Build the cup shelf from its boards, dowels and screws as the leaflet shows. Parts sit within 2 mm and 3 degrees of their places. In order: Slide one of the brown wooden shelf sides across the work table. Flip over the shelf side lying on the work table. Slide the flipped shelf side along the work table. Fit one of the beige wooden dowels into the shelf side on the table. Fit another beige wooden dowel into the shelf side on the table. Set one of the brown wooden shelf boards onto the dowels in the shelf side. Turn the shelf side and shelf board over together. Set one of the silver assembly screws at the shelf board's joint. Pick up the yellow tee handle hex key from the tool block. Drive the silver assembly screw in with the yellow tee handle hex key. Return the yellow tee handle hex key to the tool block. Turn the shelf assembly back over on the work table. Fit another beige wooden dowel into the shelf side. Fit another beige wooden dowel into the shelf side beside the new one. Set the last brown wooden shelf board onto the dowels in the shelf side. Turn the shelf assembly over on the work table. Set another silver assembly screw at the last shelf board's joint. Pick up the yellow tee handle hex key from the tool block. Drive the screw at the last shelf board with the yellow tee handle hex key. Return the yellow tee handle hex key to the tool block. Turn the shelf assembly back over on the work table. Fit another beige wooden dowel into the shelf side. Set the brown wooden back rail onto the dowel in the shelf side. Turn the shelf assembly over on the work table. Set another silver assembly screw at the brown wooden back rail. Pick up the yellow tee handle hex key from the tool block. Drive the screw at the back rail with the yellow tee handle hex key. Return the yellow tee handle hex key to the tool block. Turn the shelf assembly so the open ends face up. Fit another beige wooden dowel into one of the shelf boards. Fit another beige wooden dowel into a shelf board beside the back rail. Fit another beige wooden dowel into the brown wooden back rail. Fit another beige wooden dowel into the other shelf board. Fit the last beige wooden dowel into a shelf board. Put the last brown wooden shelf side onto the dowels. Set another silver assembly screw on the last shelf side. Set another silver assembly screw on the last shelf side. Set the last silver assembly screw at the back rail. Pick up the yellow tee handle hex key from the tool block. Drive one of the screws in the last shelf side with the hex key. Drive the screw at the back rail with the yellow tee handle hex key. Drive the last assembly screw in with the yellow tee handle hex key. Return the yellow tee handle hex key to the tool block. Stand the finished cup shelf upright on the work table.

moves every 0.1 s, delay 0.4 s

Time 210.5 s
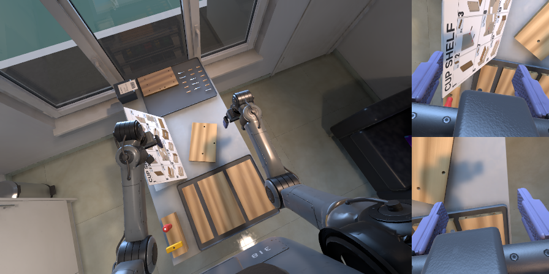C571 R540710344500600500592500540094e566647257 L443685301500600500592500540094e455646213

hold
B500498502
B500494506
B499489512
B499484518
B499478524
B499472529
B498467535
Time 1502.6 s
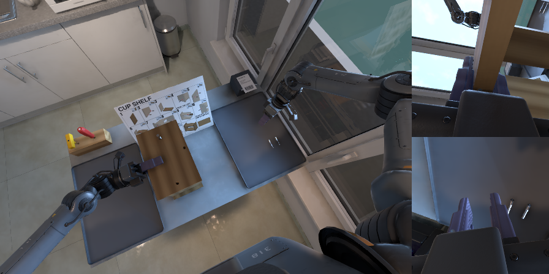C571 R572707338479595476571532563027e613592305 L463661283592500540500600500021e384614190

R516524483495506485500
R514525482496506485500
R513525482497505486500
R510524486497504490500
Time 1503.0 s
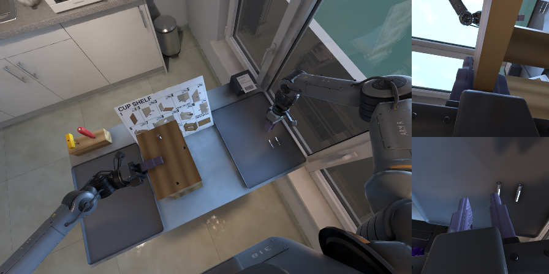C571 R582717333495595469583521551027e608598306 L463662283592500540500600500021e384614190

R507523492498502494500
R504518497
R502513500
R500509501e492505500
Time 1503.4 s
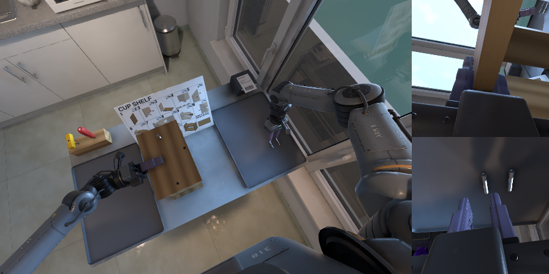C571 R589728325513592463590505542027e598607306 L463662283592500540500600500021e384614190

R500506500
R500502501
hold
hold
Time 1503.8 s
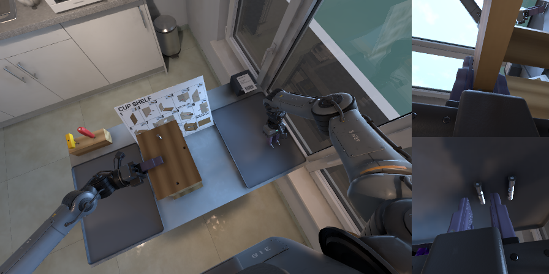C571 R591736323517590461591501541027e589615305 L463661283592500540500600500021e384614190

hold
R500501500
R500502500
R500503500
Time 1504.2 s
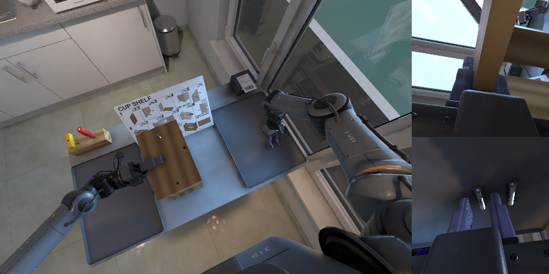C571 R591737323517591461591501541027e588615305 L463661283592500540500600500021e384613190

hold
R499502500
hold
R500501500
R501501500
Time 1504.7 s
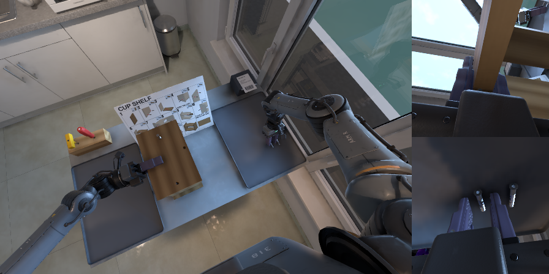C571 R591738323517591461591501541027e587616305 L463661283592500540500600500021e384613190

hold
R500502500
R500500500
hold
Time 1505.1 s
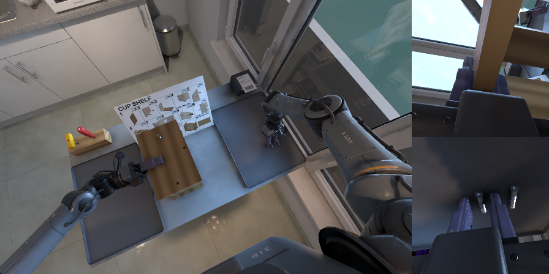C571 R591739323517591461591501541027e586617305 L463661283592500540500600500021e384613190

hold
hold
hold
hold
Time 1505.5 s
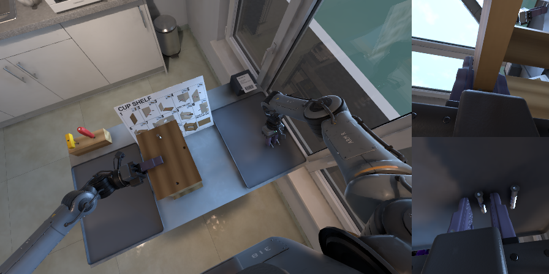C571 R591739323517591461591501541027e586617304 L463661283592500540500600500021e384613190

hold
R500500500500500499494
hold
hold
hold
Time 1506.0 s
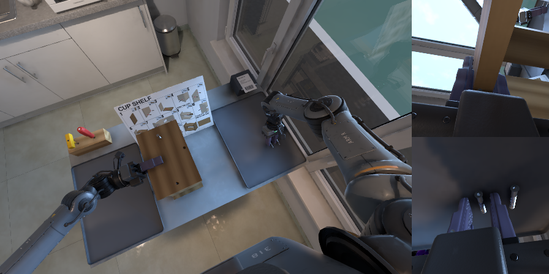C571 R591739323517591461591501541027e586617304 L463661283592500540500600500021e384613190

hold
R500500500500500500494
hold
R500500500500500500495
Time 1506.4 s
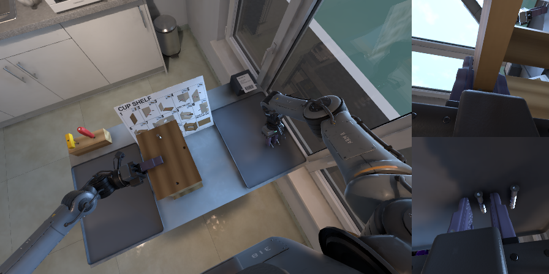C571 R591739323518590461591500541021e586617304 L463661283592500540500600500021e384613190

hold
R500500500500500500497
hold
R500500500500500500497
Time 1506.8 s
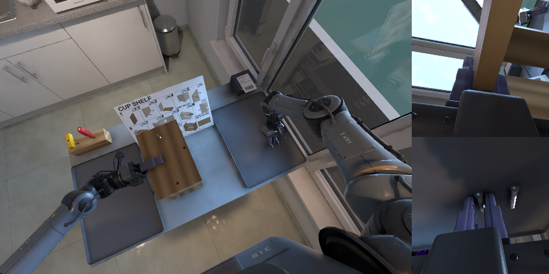C571 R591739323518590461591500541009e586617304 L463661283592500540500600500021e384613190

hold
hold
R500496500500500500504
R499491501
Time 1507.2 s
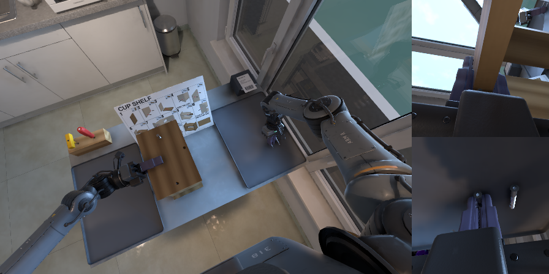C571 R591739323518590461591500541006e586617304 L463661283592500540500600500021e384613190

R496484501500500502500
R491479501500499503500
R481476502500498505500
R469475503499497508500
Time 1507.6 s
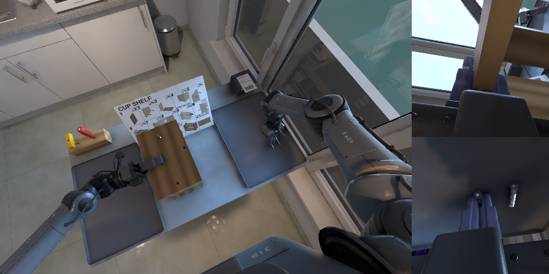C571 R591738323518590461591500541006e586616305 L463661283592500540500600500021e384613190

R462475504499496510500
R459476505499496511500
R460476504500495511500
R462476502500494510500
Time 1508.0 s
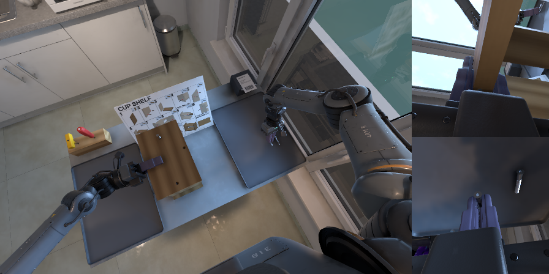C571 R584728324513592462590505543006e594609307 L463661283592500540500600500021e383613190

R463474500500494510500e504484505
R462471499500493511500
R463468499501492511500
R463467498501492512500
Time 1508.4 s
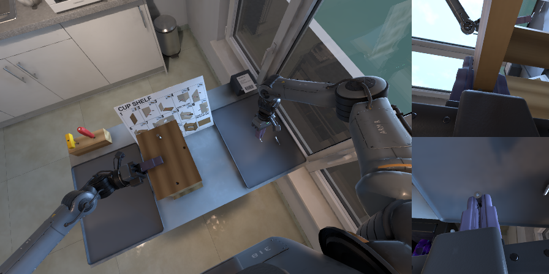C571 R567717326501593462585519550006e597602309 L463661283592500540500600500021e384613190

R464467497501492511500
R464466496502491511500
R465465494502489511500
R466464492502489511500
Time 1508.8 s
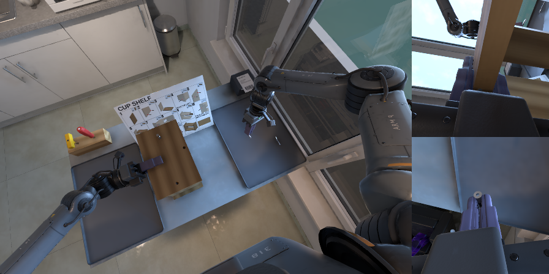C571 R553695327490592463575532559006e603586312 L466652285592500539500600500021e386605193

R468464489503489512500e504486501
R471466487503488512500
R472467487504488511500
R473468485504488511500
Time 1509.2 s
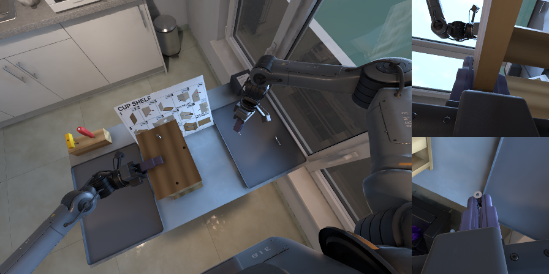C571 R537679324480591464559541570006e605581312 L466652285592500539500600500021e386605193

R476468484504487511500
R480472484504488510500
R488484490502493506500
hold
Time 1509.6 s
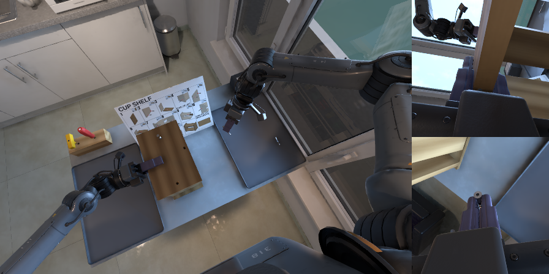C571 R521673317471589465536544582006e603585312 L463662283592500540500600500021e384614190

hold
R501500500500500500500
hold
R499499499500499501500
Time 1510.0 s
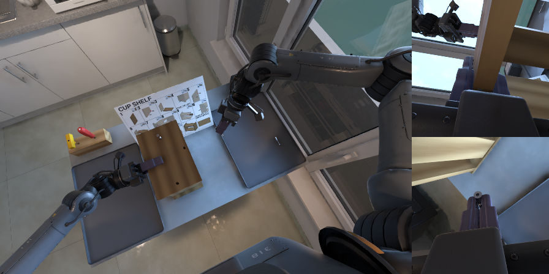C571 R514664312466587464519544588006e605583312 L463662283592500540500600500021e384614190

R492491493502495504500
R486483486504491507500
R483480482505489509500
R482480479504488511500
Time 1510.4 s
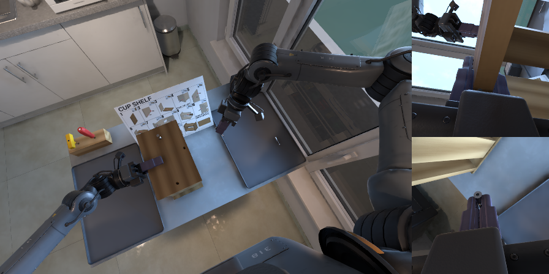C571 R514664312466587464519544588006e605583312 L463662283592500540500600500021e384614190

R484481478504488511500e502495500
R486482478504488511500
R486483478504487511500
R487484477504488511500
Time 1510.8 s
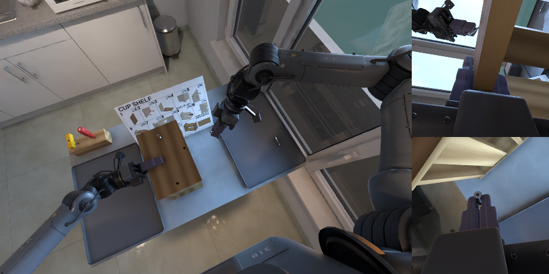C571 R508657305461585464501540592006e605582311 L463662283592500540500600500021e384614190

R487486476504489512500
R487488476503489513500
R486490476503489513500
R486492476502490514500
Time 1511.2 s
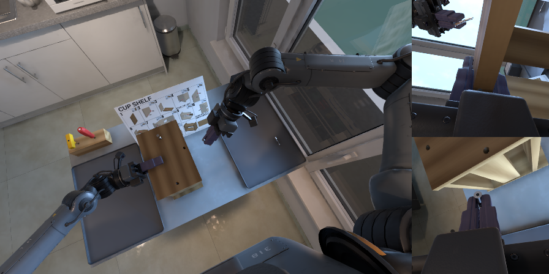C571 R501649295454580461477532592006e606580311 L463662283592500540500600500021e384614190

R486493475501492515500
R486495475501493515500
R485497476500494515500e503511497
R485499478499496516500
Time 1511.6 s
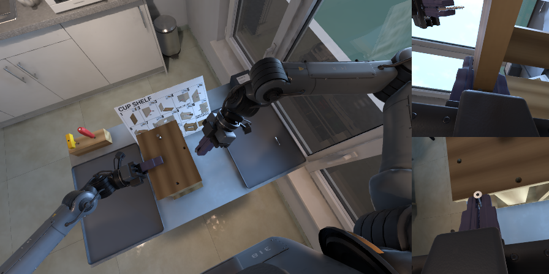C571 R495644284446572457457520588006e607582311 L463662283592500540500600500021e384614190

R486501481499499515500
R486504483498501513500
R484508485498501510500
R484510486498501507500
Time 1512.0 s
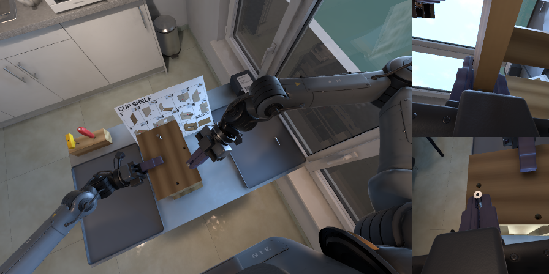C571 R489642274435559451445508583006e608587309 L463661283592500540500600500021e384614190

R485511489
R488511492
R493510495
R497509498
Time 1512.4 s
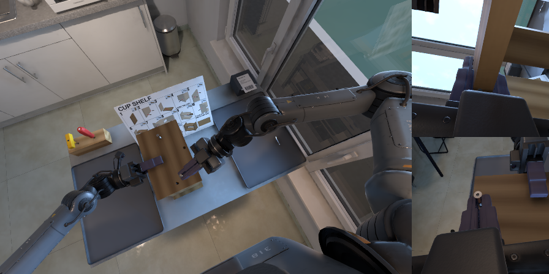C571 R482644266426545450444500583006e608595307 L463661283592500540500600500021e384613190

R499506499
R500504500
hold
hold
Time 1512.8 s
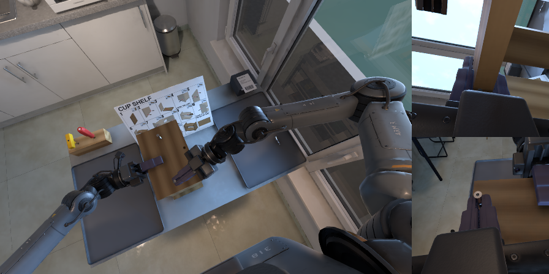C571 R478649263425544450445500583006e603600307 L463661283592500540500600500021e384614190

hold
hold
hold
R500501501501500499500
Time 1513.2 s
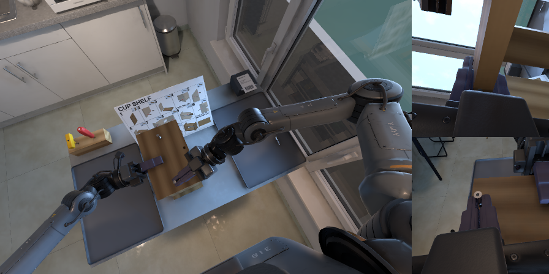C571 R478650263425544450445500583006e603601307 L463661283592500540500600500021e384613190

R501502501
R501502501501500499500
R501502501501500498500
R500501501
hold
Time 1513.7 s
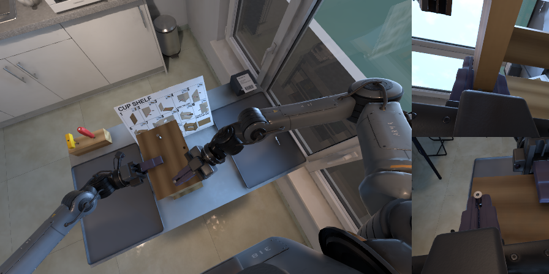C571 R478650263425545451445500583006e602601307 L463661283592500540500600500021e384613190

R500501501
R500502501
hold
R500502500
R500502500
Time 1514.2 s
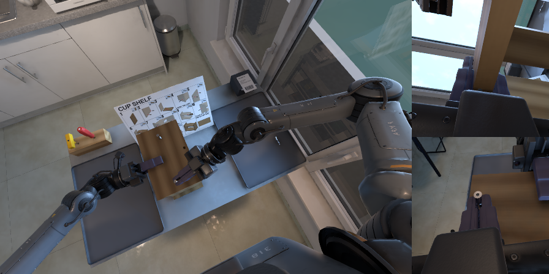C571 R478651263426546451445500583006e602601308 L463661283592500540500600500021e384613190

R500502499
R500502500
R500502500
R500502500
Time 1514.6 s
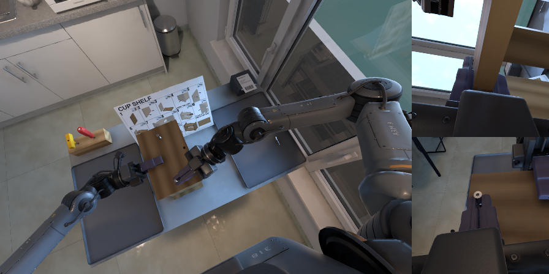C571 R478652264426546451445500583006e602601308 L463661283592500540500600500021e384613190

R500502500
R500502500
R500502500
R500503500
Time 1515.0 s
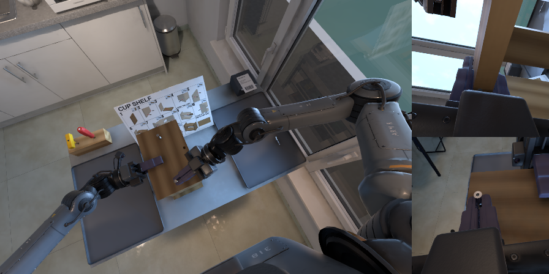C571 R478653264426546451445500583006e602602307 L463661283592500540500600500021e384613190

Re499498502
R500503501
R500502501
R500502501
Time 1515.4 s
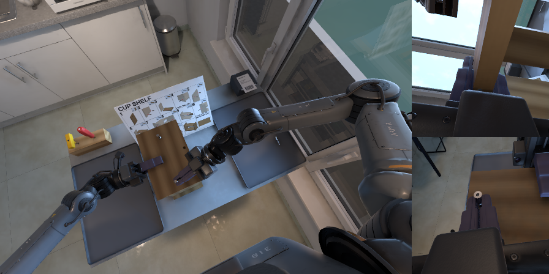C571 R478653263426546451444500583006e602602307 L463661283592500540500600500021e384613190

R500503501
hold
hold
hold
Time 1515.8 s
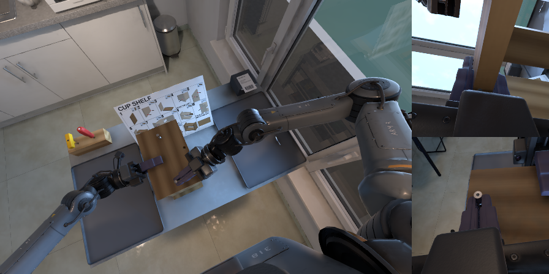C571 R478654263426546451444500583006e601601308 L463661283592500540500600500021e383613190

R500500501500500500521 L500500500500500500527
hold
hold
hold
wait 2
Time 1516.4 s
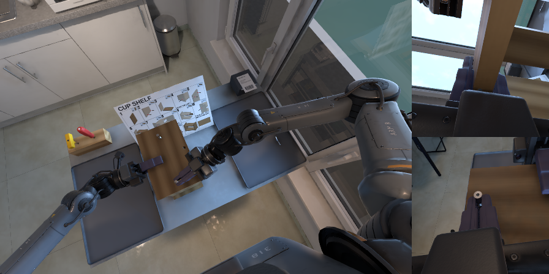C571 R478655263426546451444500583006e601602308 L463661283592500540500600500021e383613190

hold
hold
hold
hold
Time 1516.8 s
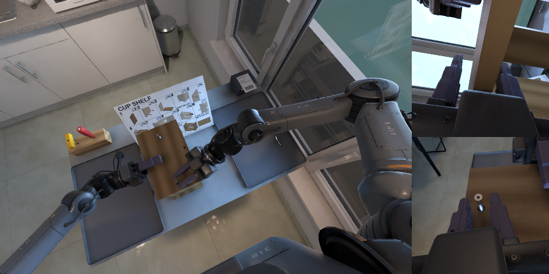C571 R478655264426546451444500583027e601602308 L463661283592500540500600500048e383613190

L498500499
R502499501 L493500497
R505497503 L483500493
R511493507 L471500488
R516489510 L463501486499500500500
R518486512500500499500 L463502487497499500500
R519486515500500496500 L467503492494498500500
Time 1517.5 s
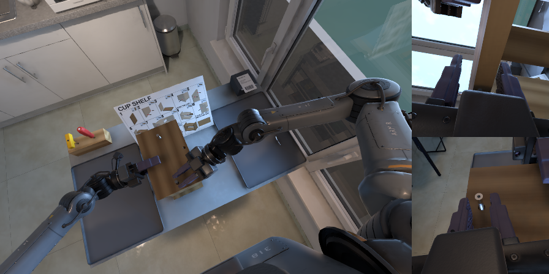C571 R479654264426546451444500583027e602601307 L461661282592500540500600500048e383613189

R519488517500501491500 L475506499490497501500
R518492519499502488500 L481507505487496502500
R516496521499503486500 L483507507485495502500
R515500522498505484500 L483508508485494501500
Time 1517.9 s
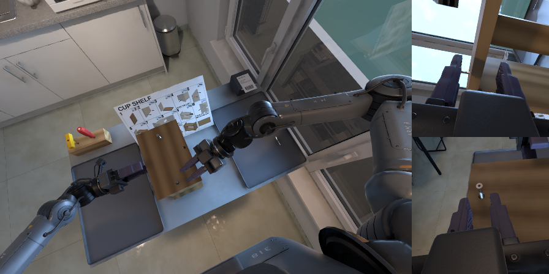C571 R486649269427547451445501583027e609597306 L445661277591502541500600496048e380607183

R515504524498506484500e497485505 L483509509485493501500
R515507526498507485500 L484510509484493501500
R514508526497509486500 L484509508485493500500
R514511526497510486500 L484509507486493500500
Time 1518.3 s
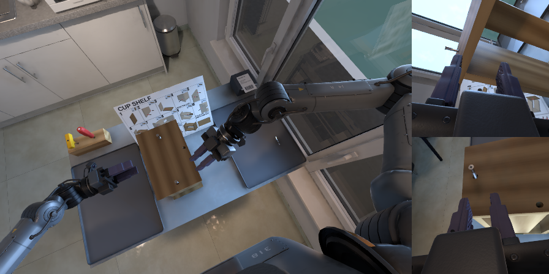C571 R494646277435560453449512585027e612589306 L436665278588513546498597476048e379604181

R515514527497510487500 L484509506486492500500
R516516527496510487500 L484509506486492500500
R517517526496511487500 L484510506486492500500
R517518526496512488500 L483510506486491499500
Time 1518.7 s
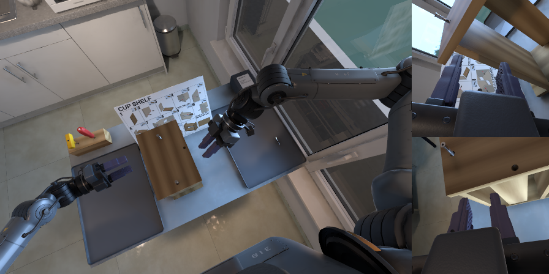C571 R500650289444572458465526590027e612584308 L429669282583524551502589454048e378603181

R518520525496512488500e497498502 L483510505486491499500
R519521523496511488500 L483511504486491499500
R518520523497511489500 L483510505486490499500
R519522522497511489500 L483509505486490499500
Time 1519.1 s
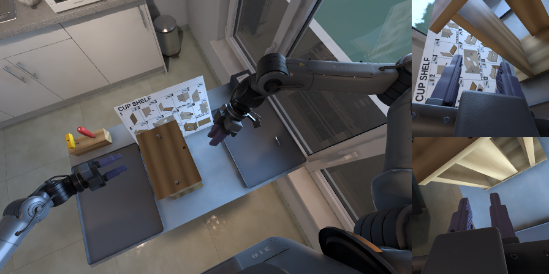C571 R507657301453579462487536592027e610583309 L421673285576536554509577436048e378602182

R522526520496512489500 L485509504487491498500
R524528520496512489500 L486509504488491498500
R526528519496512488500 L485510503487490499500
R527528517496512488500 L484509503487489499500
